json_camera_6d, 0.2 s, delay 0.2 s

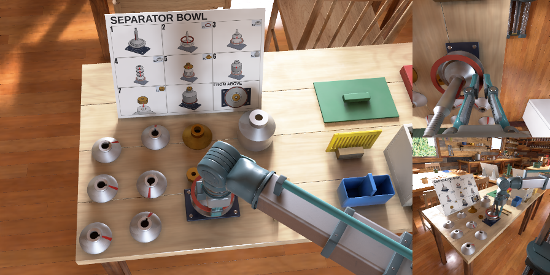R 22 170 1119, -2 51 86, 11 86 -50, 9. Camera 1942, 2 -50 -86
{"arm": {"position": [0.022, 0.170, 1.119], "rotation": [0.993, -0.087, 0.074, 0.112, 0.856, -0.505], "gripper": 0.009}}

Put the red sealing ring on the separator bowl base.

{"arm": {"position": [0.022, 0.176, 1.130], "rotation": [0.993, -0.086, 0.075, 0.112, 0.859, -0.500], "gripper": 0.000}}
